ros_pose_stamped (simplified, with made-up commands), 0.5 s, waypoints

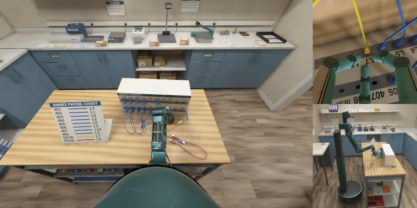R 612 -58 106, 74 5 -67, 45 71 55, 23, tips 0 -18 152, 22 13 153, -14 8 152. Base. Head 0 50. Camera 107 0 807, 64 0 -77, 0 -100 0
pose: {position: {x: 0.6118, y: -0.0577, z: 0.1063}, orientation: {x: 0.340, y: 0.847, z: 0.175, w: 0.369}}
gripper: {position: 0.0227}
thumb: {thumb_x: 0.0000, thumb_y: -0.0179, thumb_z: 0.1521}
index: {index_x: 0.0218, index_y: 0.0126, index_z: 0.1526}
middle: {middle_x: -0.0137, middle_y: 0.0079, middle_z: 0.1521}
base: {forward: 0.0000, left: 0.0000, turn_left: 0.000}
head: {pan: 0.000, tilt: 0.872}

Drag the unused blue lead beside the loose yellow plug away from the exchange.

pose: {position: {x: 0.5783, y: -0.1169, z: 0.1346}, orientation: {x: 0.334, y: 0.851, z: 0.175, w: 0.366}}
gripper: {position: 0.0226}
index: {index_x: 0.0216, index_y: 0.0125, index_z: 0.1526}
middle: {middle_x: -0.0138, middle_y: 0.0077, middle_z: 0.1521}
